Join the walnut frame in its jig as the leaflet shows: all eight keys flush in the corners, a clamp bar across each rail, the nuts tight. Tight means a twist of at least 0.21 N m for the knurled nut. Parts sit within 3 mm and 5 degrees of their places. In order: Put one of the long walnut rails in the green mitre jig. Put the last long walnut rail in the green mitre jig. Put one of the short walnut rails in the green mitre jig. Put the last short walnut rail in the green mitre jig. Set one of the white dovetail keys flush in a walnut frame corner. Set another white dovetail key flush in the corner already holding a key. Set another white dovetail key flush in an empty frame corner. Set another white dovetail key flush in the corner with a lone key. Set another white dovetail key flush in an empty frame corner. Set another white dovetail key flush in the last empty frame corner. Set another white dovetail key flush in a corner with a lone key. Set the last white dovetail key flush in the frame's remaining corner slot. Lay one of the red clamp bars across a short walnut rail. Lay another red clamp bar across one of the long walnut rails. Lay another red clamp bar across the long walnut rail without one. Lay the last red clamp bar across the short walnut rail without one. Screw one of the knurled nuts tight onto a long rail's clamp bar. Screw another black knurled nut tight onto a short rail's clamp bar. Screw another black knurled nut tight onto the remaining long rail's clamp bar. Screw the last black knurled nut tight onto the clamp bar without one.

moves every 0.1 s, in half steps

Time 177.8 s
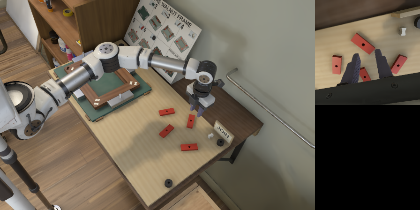C551 R553732424500600500562500421030e462679448

R591522415500518500500
R576534429499516498500
R555544450501512498500
R531540474501506498500
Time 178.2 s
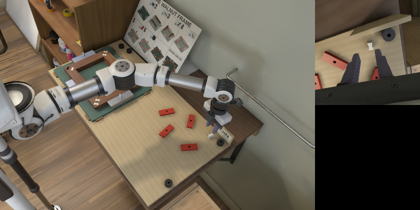C551 R567739411500600500553500415030e478683430

R512530489
R502514499
hold
hold
R500508500
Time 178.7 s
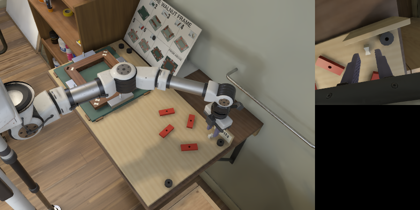C551 R568742410501600500553499415030e479685428

R500516500
R500526500
R500528500
R500524500
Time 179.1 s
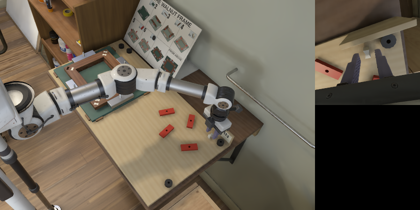C551 R568747410501600500553499415030e479687428

R500514500
R499506502
hold
R500500500500500500470
